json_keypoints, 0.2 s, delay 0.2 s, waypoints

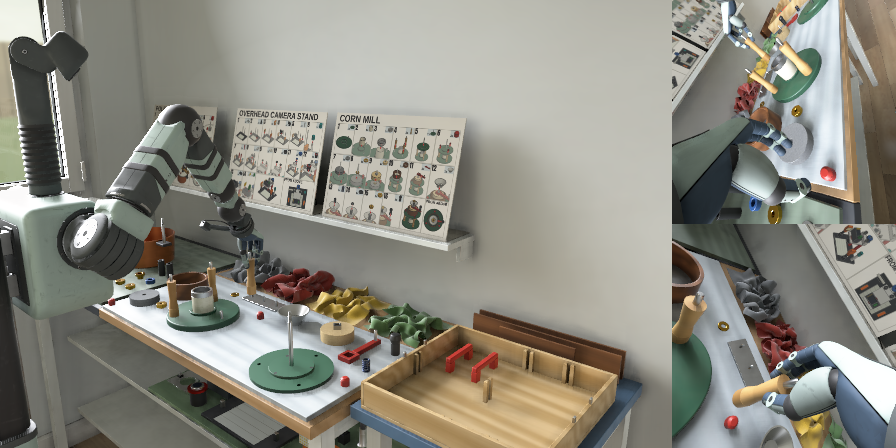R 547 -18 165, 1 0 -100, 92 38 0, 15, tips 13 24 104, 20 51 106, 5 53 105, -8 36 47. L 318 353 108, 1 0 -100, -71 70 -1, 40, tips 12 -13 104, 20 -66 105, 5 -66 105, -8 -34 55. Base. Camera -376 -1211 657, 70 66 -25, 68 -73 -1
{"right": {"points": [545.9, -17.5, 285.5, 530.3, -24.3, 165.4, 562.8, -10.8, 165.5], "thumb": [12.7, 24.3, 104.4], "index": [20.3, 51.4, 105.6], "middle": [4.8, 52.9, 105.4], "ring": [-8.4, 36.1, 47.0]}, "left": {"points": [316.9, 353.3, 227.9, 296.1, 374.3, 107.8, 339.1, 332.0, 108.1], "thumb": [12.3, -12.8, 104.2], "index": [19.8, -65.7, 105.3], "middle": [5.3, -65.6, 104.9], "ring": [-8.2, -34.0, 55.5]}, "base": [0.0, 0.0, 0.000]}

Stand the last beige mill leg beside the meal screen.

{"right": {"points": [489.5, -7.7, 284.3, 479.7, -11.2, 164.3, 499.4, -3.8, 164.3], "thumb": [13.7, 35.2, 101.3], "index": [19.1, 44.9, 103.6], "middle": [4.9, 48.9, 103.4], "ring": [-8.3, 35.0, 47.9]}, "left": {"points": [317.2, 353.7, 227.6, 296.3, 374.7, 107.4, 339.5, 332.3, 107.8], "thumb": [12.4, -12.3, 104.1], "index": [19.8, -66.1, 105.3], "middle": [5.3, -66.2, 104.8], "ring": [-8.2, -34.0, 55.6]}, "base": [0.1, 0.3, 0.000]}
